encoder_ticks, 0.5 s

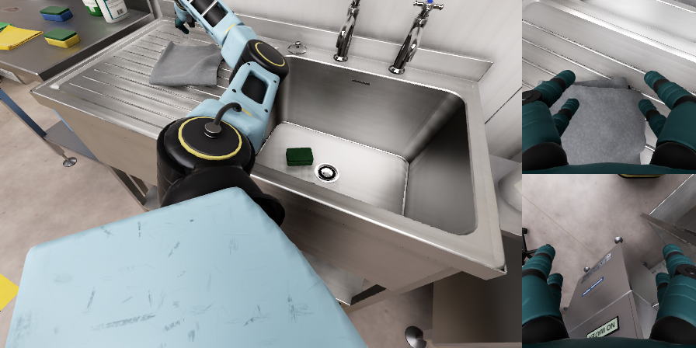R joints 144 54 -126 110 -59 91 136, 418 -242 1033, 0 0 -100, 0 100 0, 112, tips 19 -66 131, 19 66 131, -19 66 131, -19 -66 131. L joints 71 51 77 69 143 76 -132, 174 890 998, 23 68 -70, 94 -34 -1, 74, tips 19 46 131, 19 -44 132, -19 -45 132, -19 45 131. Torso joints 610. Camera 77 71 1301, 20 56 -80, 94 -34 0
3690,2664,615,3296,1375,3085,3596,112,19,-66,131,19,66,131,-19,66,131,-19,-66,131,2860,2628,2924,2830,3670,2912,542,74,19,46,131,19,-44,132,-19,-45,132,-19,45,131,610

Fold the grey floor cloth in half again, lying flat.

3690,2664,615,3296,1375,3085,3596,112,19,-66,131,19,66,131,-19,66,131,-19,-66,131,2870,2634,2908,2836,3655,2927,567,79,19,48,131,19,-48,132,-19,-48,131,-19,49,131,610
